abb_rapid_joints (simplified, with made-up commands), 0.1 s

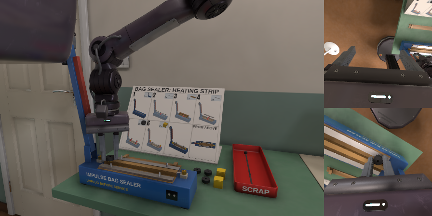R joints 88 14 -117 110 -65 -11 -28, 334 -23 103, 0 0 -100, -53 85 0, 23. L joints 139 44 -132 97 -82 33 133, 495 289 401, 0 0 -100, 0 -100 0, 110. Torso joints 832. Base. Camera -130 -349 341, 92 33 -18, 34 -94 0
T_ROB_R: MoveAbsJ [87.8,13.6,-117.3,109.6,-64.5,-11.3,-27.8], v10, fine, tool0;
T_ROB_R: g_MoveTo 22.6;
T_ROB_L: MoveAbsJ [139.5,43.6,-132.1,96.8,-82.3,32.7,132.5], v10, fine, tool0;
T_ROB_L: g_MoveTo 110.0;
Set_torso [831.6];
Set_base [0.0,0.0,0.0];

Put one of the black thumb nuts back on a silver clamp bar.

T_ROB_R: MoveAbsJ [87.8,13.4,-117.6,109.4,-64.0,-11.4,-27.8], v20, fine, tool0;
T_ROB_R: g_MoveTo 18.8;
T_ROB_L: MoveAbsJ [139.5,43.7,-132.1,96.9,-82.3,32.6,132.5], v10, fine, tool0;
Set_base [0.2,-0.1,0.0];
